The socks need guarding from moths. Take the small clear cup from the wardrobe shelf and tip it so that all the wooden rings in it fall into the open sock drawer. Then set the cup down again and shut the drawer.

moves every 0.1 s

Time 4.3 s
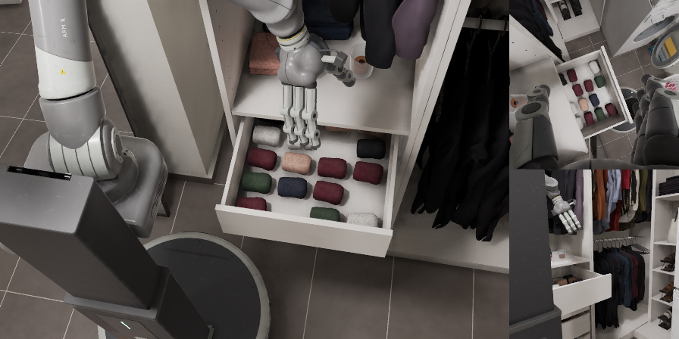C561 R521752419534590472442496419152t500408676i530590678m500590678r470590678e408649443

Rt500501500i500499500m500499500r500499500
R503503499500498500500t500509500i500491500m500491500r500491500
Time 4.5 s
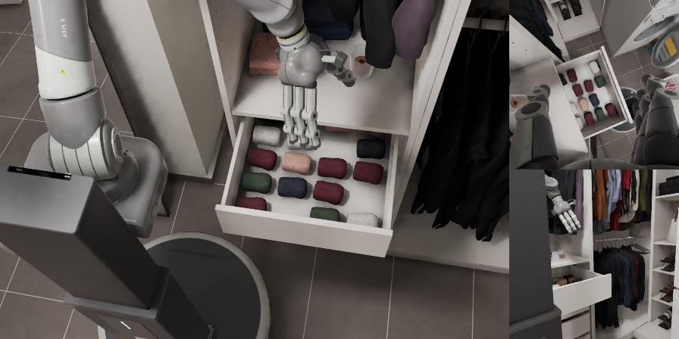C561 R521752419534590472442496419152t500408676i530590678m500590678r470590678e408649443

R507509498500496500500t500512500i500488500m500488500r500488500
R513516497501493499500t500511499i500489499m500489499r500489499
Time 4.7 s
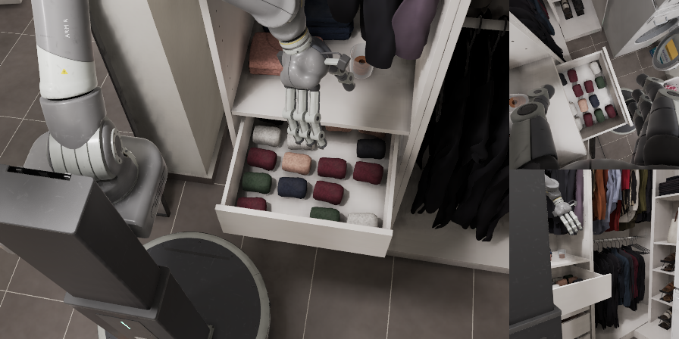C561 R523755418535590473445496416139t500417677i530580679m500580679r470580679e410649443

R519522496502490499500t500508499i500490499m500490499r500490499
R522526495502487499500t500507500i500489500m500489500r500489500
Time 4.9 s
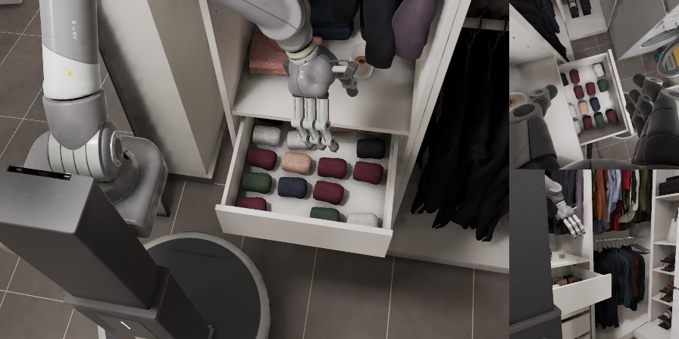C561 R528761418537590478453498412129t500422676i530574678m500574678r470574678e416648441

R524530496502484498500t500506500i500488500m500488500r500488500e535496483
R521532500502483497500t500507500i500488500m500488500r500488500e534495479
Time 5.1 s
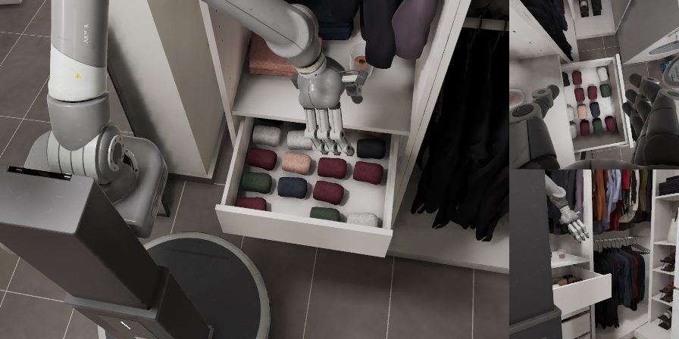C561 R533768417540590483464499407118t500425676i530566678m500566678r470566678e423648438

R514531505501483495500t500507499i500495500m500495500r500495500e531492473
R506527511501483494500t500508499i500496500m500496500r500496500e525490470
